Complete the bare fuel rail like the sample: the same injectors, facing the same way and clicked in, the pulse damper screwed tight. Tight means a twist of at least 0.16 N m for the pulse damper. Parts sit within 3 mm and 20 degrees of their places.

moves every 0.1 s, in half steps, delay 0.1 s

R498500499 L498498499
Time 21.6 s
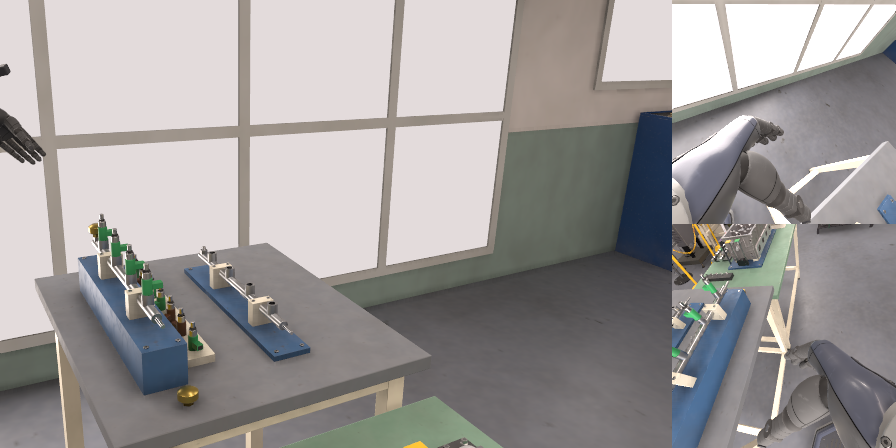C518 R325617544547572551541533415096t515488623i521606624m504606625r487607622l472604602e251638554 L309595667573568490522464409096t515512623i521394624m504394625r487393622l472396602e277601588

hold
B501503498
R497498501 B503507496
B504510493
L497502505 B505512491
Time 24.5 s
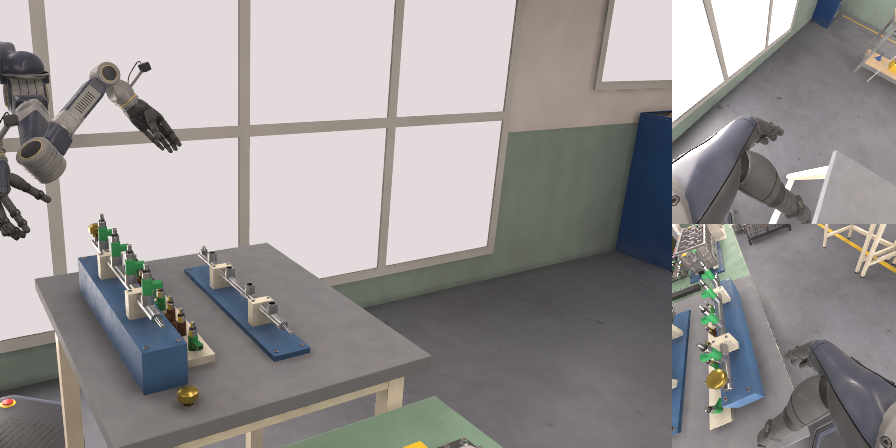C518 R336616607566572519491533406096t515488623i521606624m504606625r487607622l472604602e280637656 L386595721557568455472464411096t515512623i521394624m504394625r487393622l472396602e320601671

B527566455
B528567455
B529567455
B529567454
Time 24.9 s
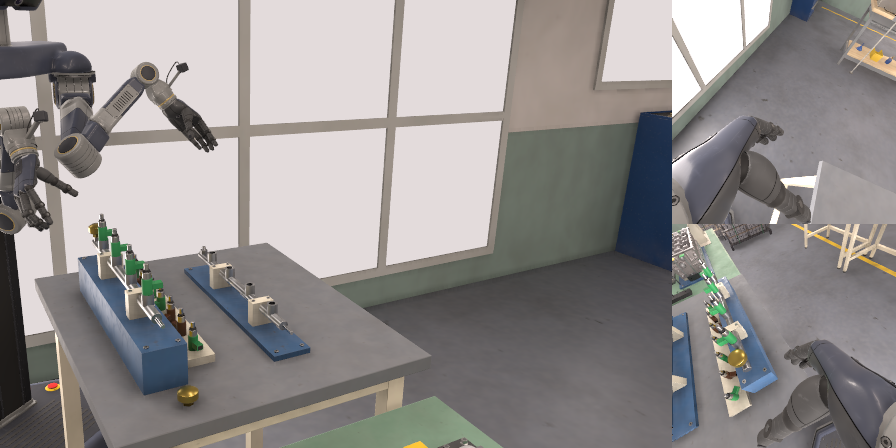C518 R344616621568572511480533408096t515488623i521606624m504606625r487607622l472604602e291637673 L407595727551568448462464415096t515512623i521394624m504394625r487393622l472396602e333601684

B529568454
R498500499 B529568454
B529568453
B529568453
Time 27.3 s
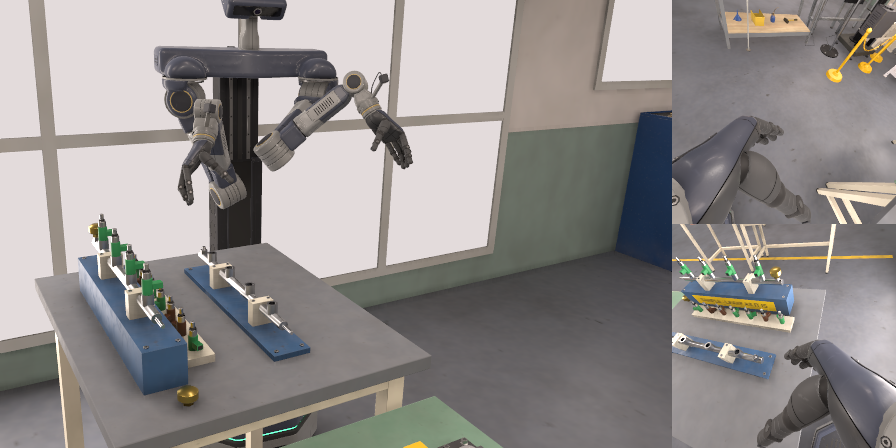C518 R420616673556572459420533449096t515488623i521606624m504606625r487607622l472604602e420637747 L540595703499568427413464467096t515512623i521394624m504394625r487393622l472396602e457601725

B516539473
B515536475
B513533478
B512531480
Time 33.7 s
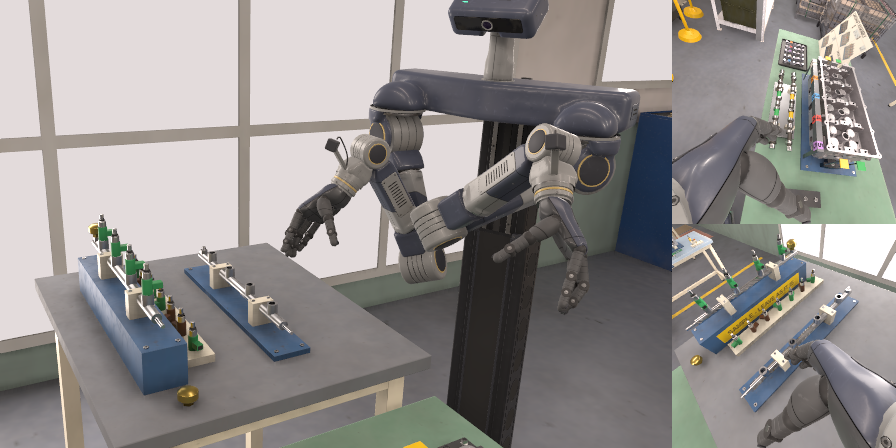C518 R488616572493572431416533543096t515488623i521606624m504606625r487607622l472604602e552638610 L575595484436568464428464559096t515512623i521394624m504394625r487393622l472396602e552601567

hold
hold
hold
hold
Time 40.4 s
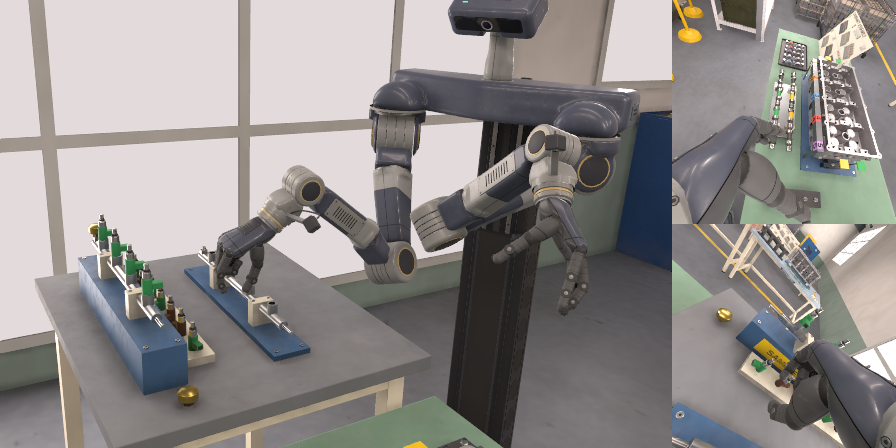C518 R450632546477597509422487439024t515519624i515574625m506543574r490541566l478540559e530632594 L574595484436568464428464559096t515512623i521394624m504394625r487393622l472396602e552601567

R459520463533458524500
R459520465534458522500e477490488
R464518470528462519500
R472514476523468516500
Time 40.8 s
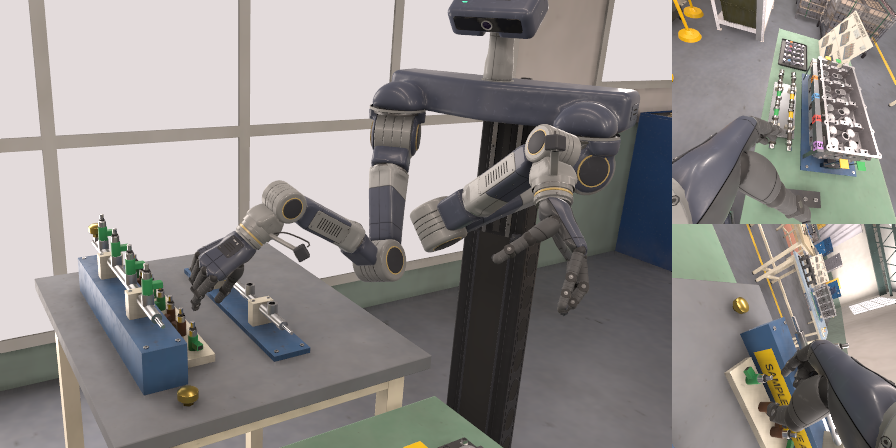C518 R440636539459589522444494417026t515518625i515575625m506543574r490540566l478540559e526631592 L574595484436568464428464559096t515512623i521394624m504394625r487393622l472396602e552601567

R485508485512482511500
hold
hold
hold
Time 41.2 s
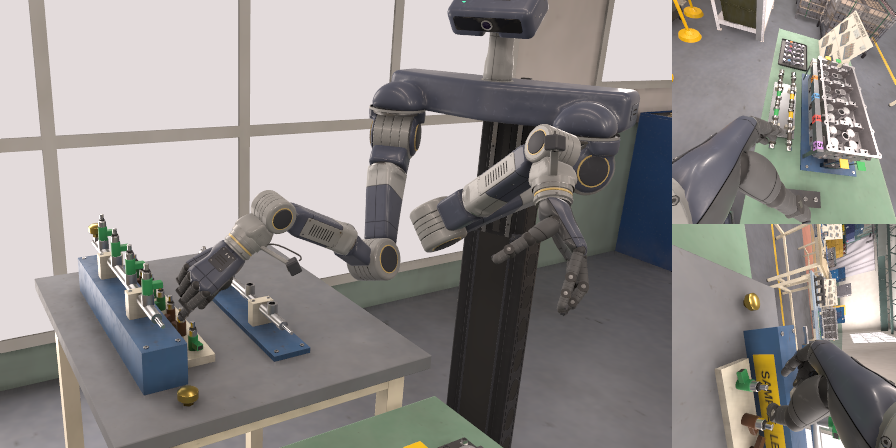C518 R436638536449583525457500410026t515518625i515575625m506543574r490540566l478540559e523630591 L574595484436568464428464559096t515512623i521394624m504394625r487393622l472396602e552601567

hold
hold
R504498502
hold
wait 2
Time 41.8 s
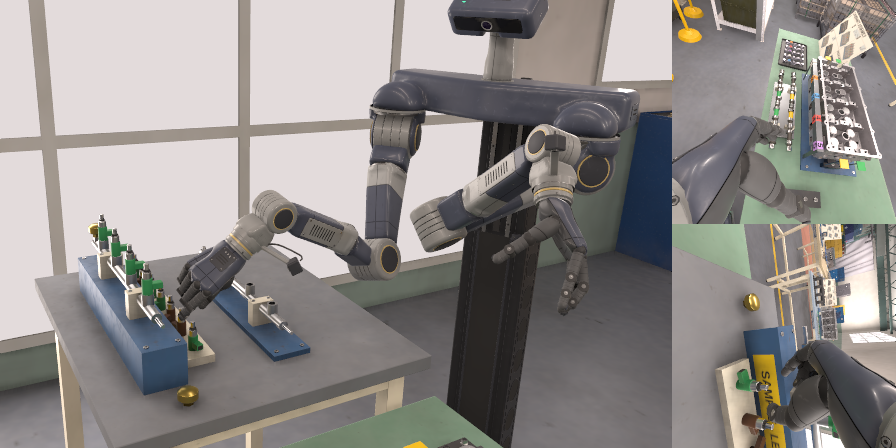C518 R436638536449583524457500410026t515518625i515575625m506543574r490540566l478540559e523630592 L574595484436568464428464559096t515512623i521394624m504394625r487393622l472396602e552601567

R501514503t500510500i500492500
R499530502t500513500i500488500
R499536502t500513500i500488500
R501534503t500506500
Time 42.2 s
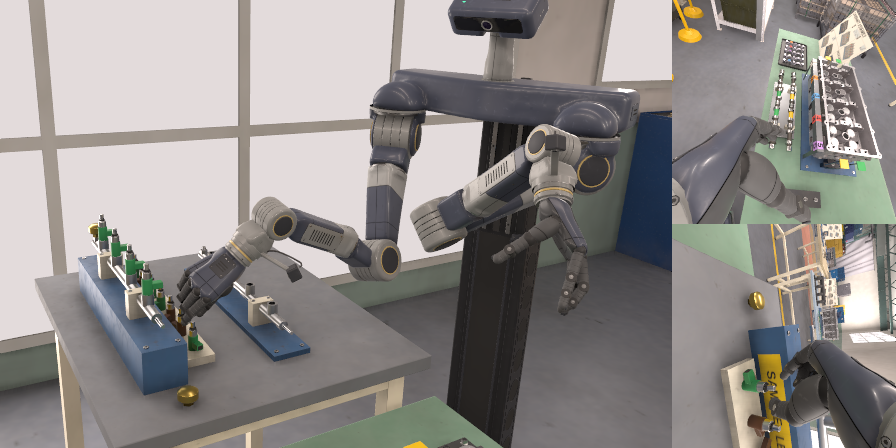C518 R436642536449583524457500410013t515528625i515567626m506543574r490540566l478540559e524631593 L574595484436568464428464559096t515512623i521394624m504394625r487393622l472396602e552601567

R501530503t500505499i500495499m500500499r500500499l501500499
R502526501t500502500i500496500m500500499r500499500l501499500
R502514501t500502499i500497499r500500499
Rt501505498i501494498m500500498r500500498l500500499
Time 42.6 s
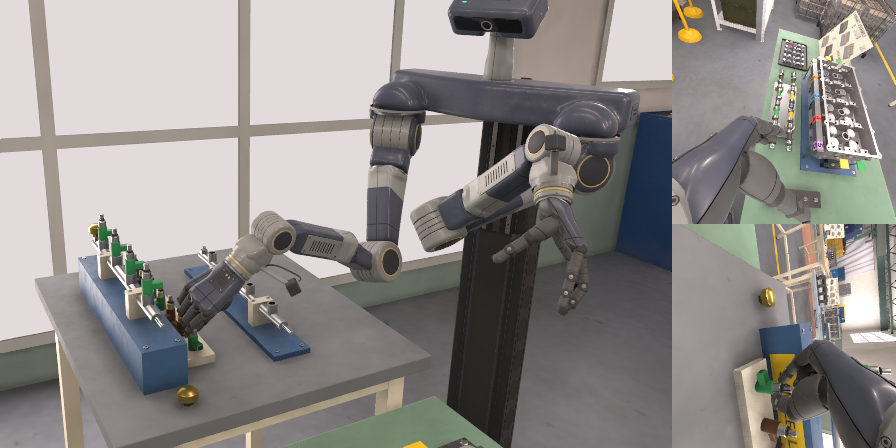C518 R436649536449583524457500410005t515532624i515561625m506543574r490540566l479539559e524633596 L574595484436568464428464559096t515512623i521394624m504394625r487393622l472396602e552601567

Rt501508497i501493497m500500497r500500497l500500497
Ri501494498m500500497r500500497l501500497
R502496501501498498500m500500497r500500497l501501497
R503478504500486500500m500500497r500500497
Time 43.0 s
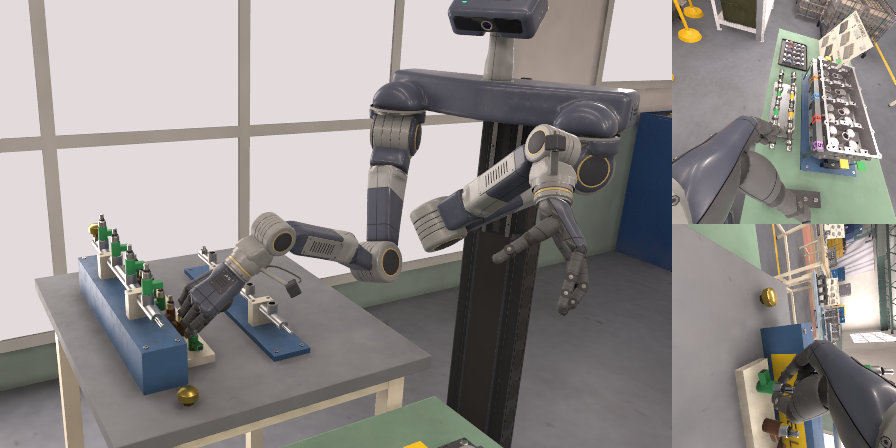C518 R436649536449583524457500410003t515534623i516560625m506544571r490540563l479539556e524633596 L574595484436568464428464559096t515512623i521394624m504394625r487393622l472396602e552601567

R502458505500474500500m500500497r500500497l500500498
R504440509500462500500m500500497r500500497l500500498
R506428514500450500500
R515432532500444500500t501506499m500500497r500501497l500501498
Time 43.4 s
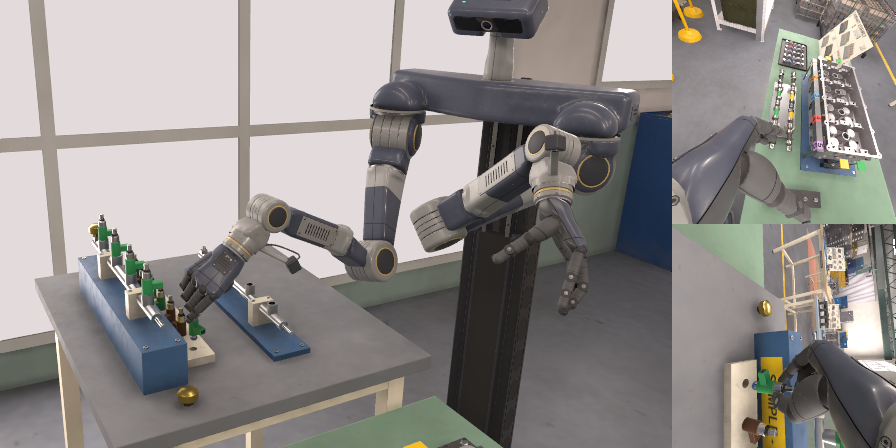C518 R436639537445583512479500402003t515534623i516560625m507544567r490540559l479540554e522633596 L574595484436568464428464559096t515512623i521394624m504394625r487393622l472396602e552601567

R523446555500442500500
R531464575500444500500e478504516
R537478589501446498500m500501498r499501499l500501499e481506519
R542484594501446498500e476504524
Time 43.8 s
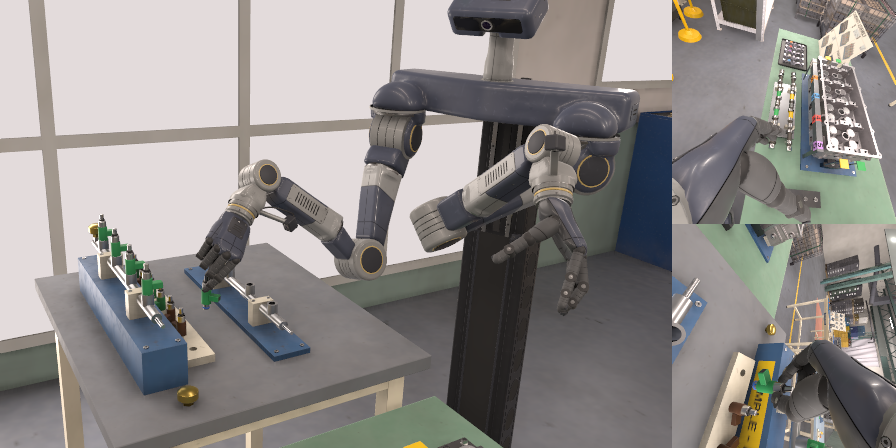C518 R442629549445582488522500403003t516534624i516560625m507544565r491541557l479541552e516633598 L574595484436568464428464559096t515512623i521394624m504394625r487393622l472396602e552601567

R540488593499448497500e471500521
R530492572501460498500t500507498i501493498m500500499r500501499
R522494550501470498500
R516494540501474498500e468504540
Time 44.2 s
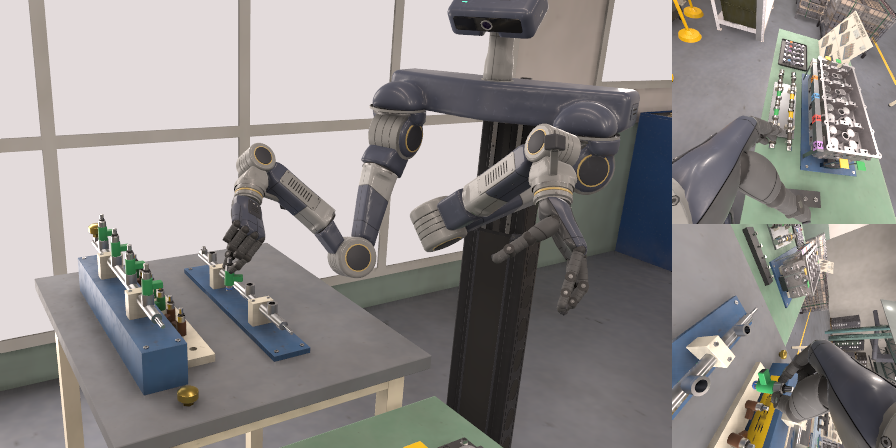C518 R449626565452582469554500416004t516534624i516560625m507545563r490542556l478541551e511634603 L574595484436568464428464559096t515512623i521394624m504394625r487393622l472396602e552601567

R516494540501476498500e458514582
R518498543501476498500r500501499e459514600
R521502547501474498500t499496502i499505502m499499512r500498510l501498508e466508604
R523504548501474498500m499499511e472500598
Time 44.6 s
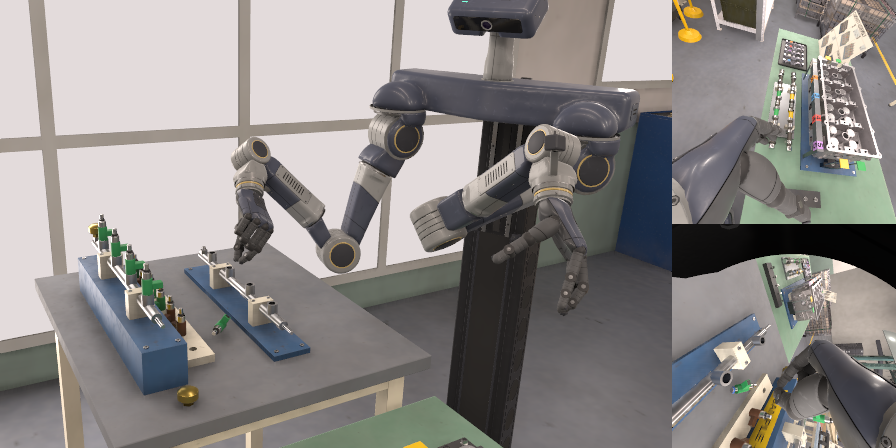C518 R454625575460582460571501430000t515539623i517555623m507544565r490542558l479541553e502636624 L574595484436568464428464559096t515512623i521394624m504394625r487393622l472396602e552600567

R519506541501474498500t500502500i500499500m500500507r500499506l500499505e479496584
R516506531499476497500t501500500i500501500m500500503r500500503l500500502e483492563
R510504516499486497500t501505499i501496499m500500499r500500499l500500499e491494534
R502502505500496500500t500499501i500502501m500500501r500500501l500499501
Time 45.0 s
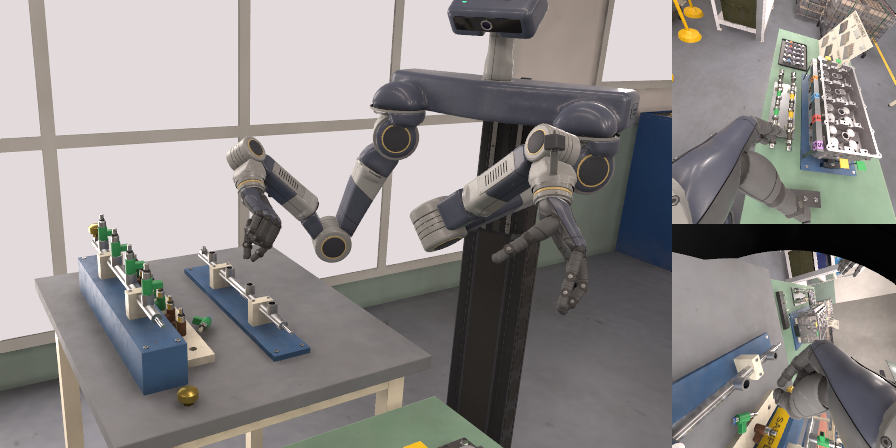C518 R457627582468583454581500442000t515538623i516557624m506543573r490540565l479540559e499635637 L574595484436568464428464559096t515512623i521394624m504394625r487393622l472396602e552601566

Rt500504499i500498499m500500499r500500499l500500499
R503498499t499496501i499503501m500500502r500500501l500500501
R504498502
R500502500500498500500t500490501i499507501
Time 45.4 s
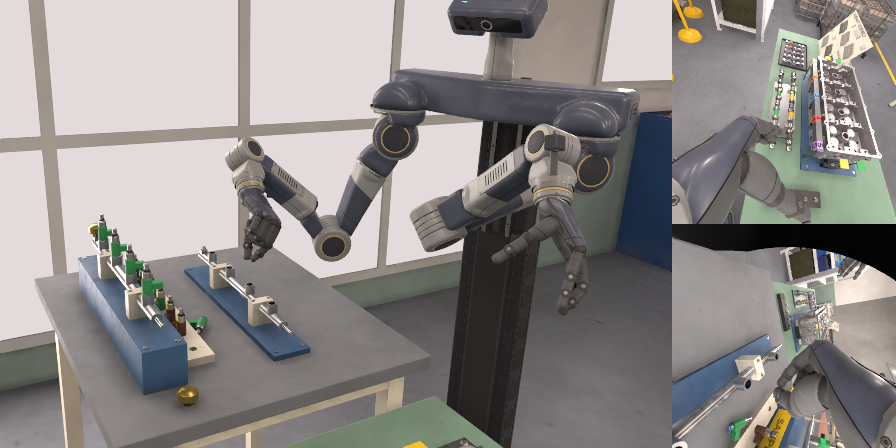C518 R457627582468583454582500443000t515539624i516557624m506543574r490540565l478539559e499635638 L574595484436568464428464559096t515512623i521394624m504394625r487393622l472396602e552601566

R485516494500486500500t500486501i499513501e480488512
R467532485503474499500t500488500e459474526
R450548479504464500500e438456529
R439558475504456500500e421438522
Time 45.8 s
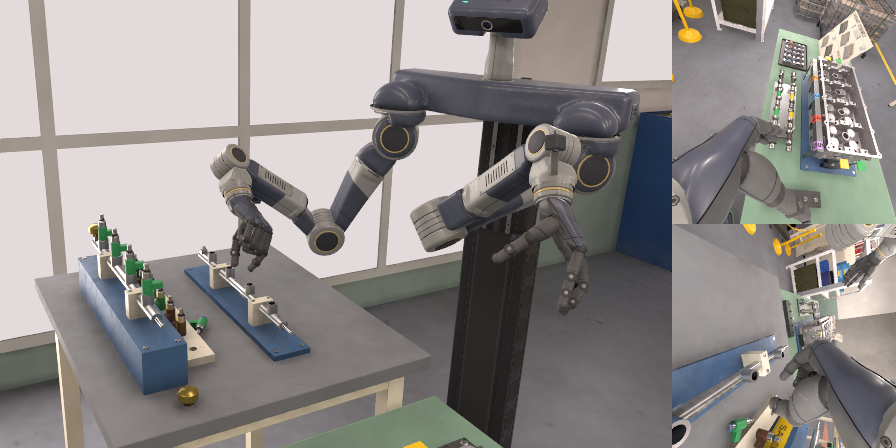C518 R452633579475584451589500455016t515525625i515569626m506544575r490540566l478539559e495632641 L574595484436568464428464559096t515512623i521394624m504394625r487393622l472396602e552601567

R439558475505454498500e415424508
R440556476505458498500e418418484
R448548480504464500500e434428459
R457540482504468502500e449438442
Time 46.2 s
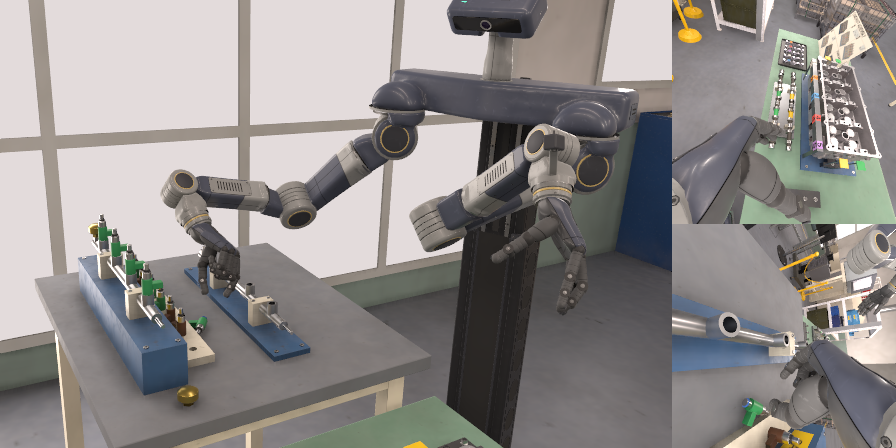C518 R438646574494586450599500487018t515524624i515571626m506544575r490540566l478539559e477616643 L574595484436568464428464559096t515512623i521394624m504394625r487393622l472396602e552601566

R477526488502480501500e470458453
R493508496
R501500503499498502500
hold
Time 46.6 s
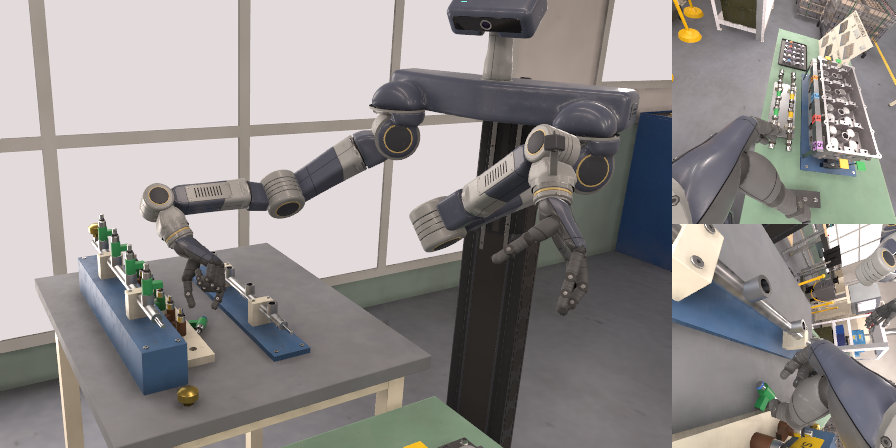C518 R433651572500587450600500500018t515524624i515571626m506544575r490540566l478539559e470607634 L574595484436568464428464559096t515512623i521394624m504394625r487393622l472396602e552600566

R504498502
Rt500502500i500497499
R504508500i500496499
R506522501t501507499i501492498m500500498r500500499l500500499
